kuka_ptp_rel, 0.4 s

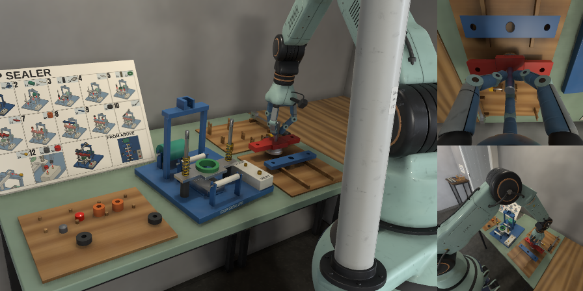R joints 23 39 94 5 41 -84, 479 -215 90, 0 0 -100, 55 84 0, 9, tips 0 -14 145, 11 6 146, -10 6 146. Torso joints 280. Base. Camera -325 650 571, 71 -57 -43, -60 -80 7

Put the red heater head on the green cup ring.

PTP_REL {A1 0.33, A2 -4.99, A3 0.58, A4 -0.32, A5 4.40, A6 0.15}
GRIP(8.2)
